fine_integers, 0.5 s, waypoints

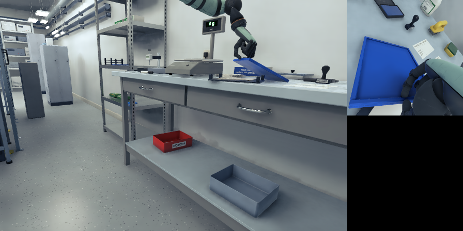R 341 -165 744, -13 21 -97, 36 -90 -24, 0, tips 12 36 109, 21 52 110, 5 45 63, -12 43 55, -28 40 51. Base. Camera -480 -673 715, 62 74 -25, 77 -64 2
34057,-16495,74387,-28533,-5574,1333,0,1165,3597,10863,2129,5199,10981,500,4475,6303,-1177,4271,5538,-2770,3992,5067,0,0,0

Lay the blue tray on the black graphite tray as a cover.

30672,-16732,74358,-28849,-2896,1069,0,2153,5599,9660,2029,3342,9454,500,4426,6336,-1164,4252,5545,-2734,3934,5110,-18,0,0
